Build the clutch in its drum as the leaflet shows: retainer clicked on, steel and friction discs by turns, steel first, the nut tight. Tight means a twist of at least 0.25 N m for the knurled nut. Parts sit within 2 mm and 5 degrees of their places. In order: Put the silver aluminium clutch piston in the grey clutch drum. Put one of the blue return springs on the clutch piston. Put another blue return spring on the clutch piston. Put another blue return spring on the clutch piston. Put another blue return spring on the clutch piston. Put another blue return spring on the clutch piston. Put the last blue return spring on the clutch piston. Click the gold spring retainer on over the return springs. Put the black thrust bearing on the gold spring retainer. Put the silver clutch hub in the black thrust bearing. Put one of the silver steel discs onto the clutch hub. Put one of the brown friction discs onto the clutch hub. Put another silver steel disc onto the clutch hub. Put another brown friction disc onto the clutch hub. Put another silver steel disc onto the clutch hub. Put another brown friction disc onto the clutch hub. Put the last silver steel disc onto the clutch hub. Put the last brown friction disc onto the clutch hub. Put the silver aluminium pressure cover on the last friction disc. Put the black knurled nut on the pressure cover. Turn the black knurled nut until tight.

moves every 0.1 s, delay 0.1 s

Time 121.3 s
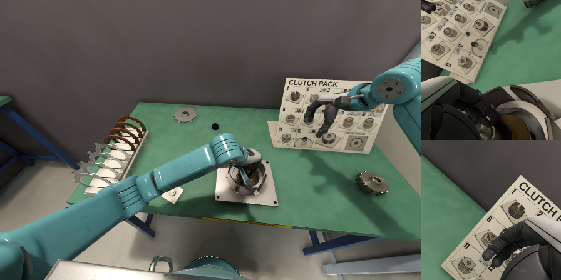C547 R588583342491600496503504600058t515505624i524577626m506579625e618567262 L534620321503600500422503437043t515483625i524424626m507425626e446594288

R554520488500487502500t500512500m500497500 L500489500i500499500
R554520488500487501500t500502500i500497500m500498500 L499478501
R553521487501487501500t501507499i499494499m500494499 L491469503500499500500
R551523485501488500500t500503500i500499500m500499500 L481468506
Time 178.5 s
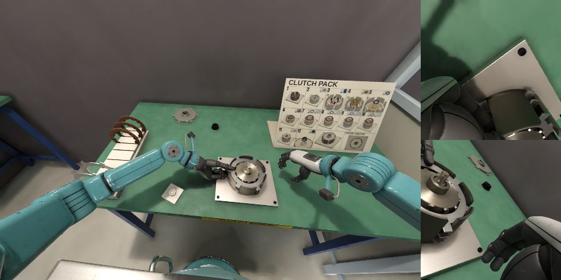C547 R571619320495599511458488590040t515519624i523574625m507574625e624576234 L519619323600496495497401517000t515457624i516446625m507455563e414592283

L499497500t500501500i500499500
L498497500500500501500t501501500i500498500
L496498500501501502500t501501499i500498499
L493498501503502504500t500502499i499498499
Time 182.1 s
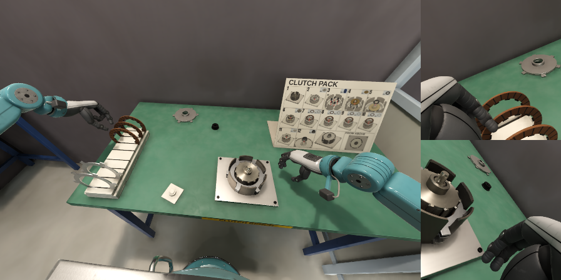C547 R571619320495599511458488590040t515519624i523574625m507574625e624575234 L399598362539592496493499400011t515472624i515434625m506456574e374557268

hold
hold
hold
L503507500500500499500t500499500i500502500
L506513501501499498500t500492498i501508498m500500499
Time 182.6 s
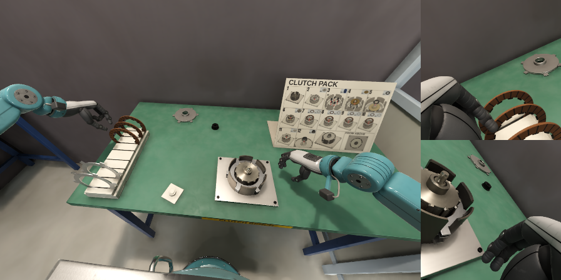C547 R571619320495599511458488590040t515519624i523574625m507574625e624575234 L399598362538593497492500400011t515472624i515434625m506456574e373557268

L508517501t500498500i500502500m500500501
L507515500t500492498i501507498m500500498
L505510500t500503501i500497501m500500501
Lt500504501
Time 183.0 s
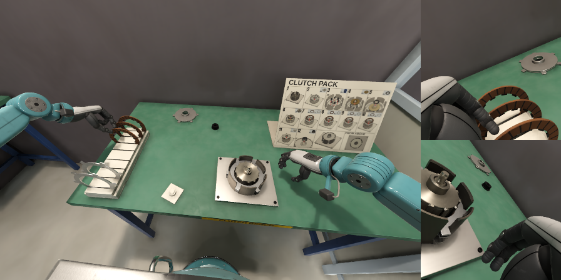C547 R571619320495599511458488590040t515519624i523574625m507574625e624575234 L401604362539592498493501400004t515467623i516439624m506457574e374560267

L500500500
hold
Li499499500
Lt500495500i500504500
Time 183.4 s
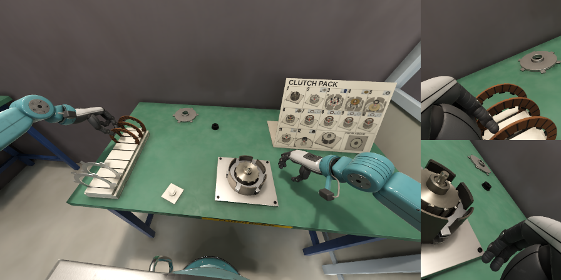C547 R571619320495599511458488590040t515519624i523574625m507574625e624575234 L402605362539592498493501400009t515470624i516436625m506456575e374560267

hold
Lt500495500i500505500
Lt500496500i500505500
Lt500496500i501505500
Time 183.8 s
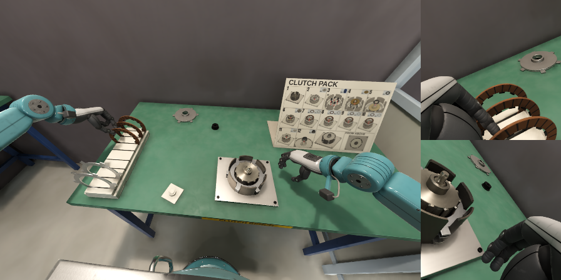C547 R571619320495599511458488590040t515519624i523574625m507574625e624575234 L402605362539592498493501400002t515465624i516441625m506456575e374560267

Lt500496500i501505500
Lt500496500i501505500
Lt499496500i500505500
Lt500498499i500503499
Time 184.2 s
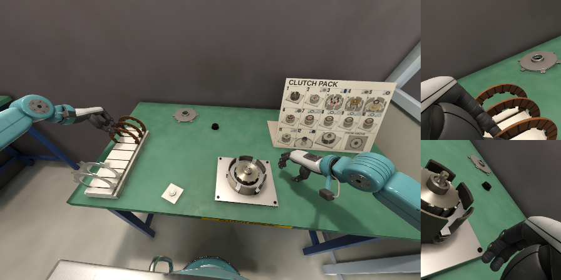C547 R571619320495599511458488590040t515519624i523574625m507574625e624575234 L402605362539592498493501400000t515462625i517445626m506456575e374560267

Lt501494497i501507497m500500498
L500495500t501489496i502511495m500500497
L500484500t501487496i502513495m500500497
L500473500t501488496i502512495m500500497
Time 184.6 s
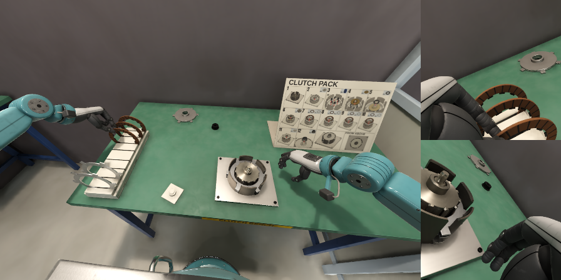C547 R571619320495599511458488590040t515519624i523574625m507574625e625575234 L402603362539592498493501400000t515461624i516447625m506456572e374560267

L500469500m500500497
L502473500497499500500m500500497
L505483500492496501500m500500497
L511491500487493502500
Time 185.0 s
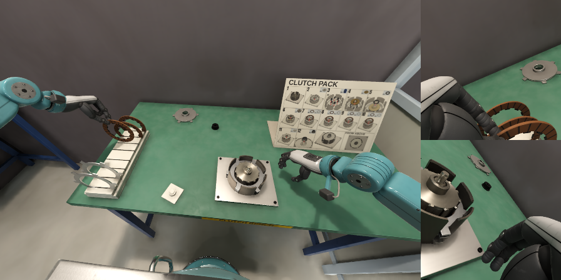C547 R571619320495599511458488590040t515519624i523574625m507574625e625575234 L402592362539592496494498400000t515460624i516447625m506456569e373557268

L516495499485492502500m500500497
L523495498485491502500
L529496497486489501500m500500497
L536496496486488501500e513498520
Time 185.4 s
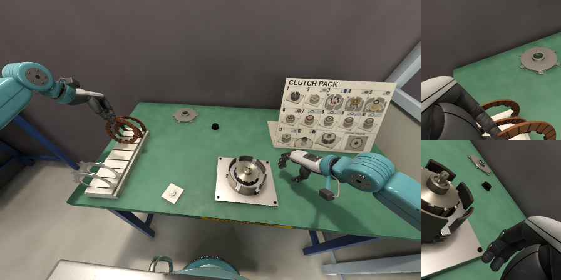C547 R571619320495599511458488590040t515519624i523574625m507574625e624576234 L410590361538591482507478403000t515460624i516447625m506456565e377556275

L542496495485488500500e516498523
L546496494485488499500m500499498
L549497493486487499500
L550498492486487498500
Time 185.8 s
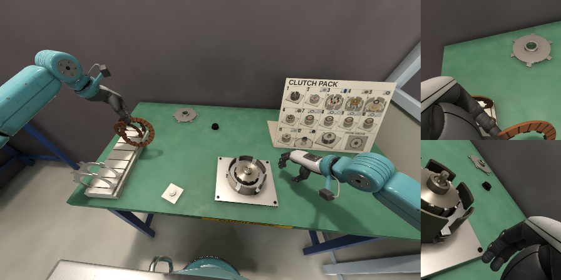C547 R571619320495599511458488590040t515519624i523574625m507574625e624576234 L428588358542586470523458412000t515460624i516447625m506455563e384556284

L552498490486487497500
L553499489487486496500
L553499488487486496500
L552500487487486495500
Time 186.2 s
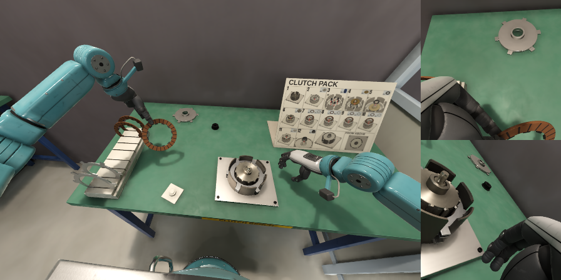C547 R571619320495599511458488590040t515519624i523574625m507574625e624575234 L450587353552577464537441428000t515460624i516447625m506455562e394558293

L552501486487486494500
L551502484488486494500e523508511
L550503483488486493500e521508509
L549503481488486493500
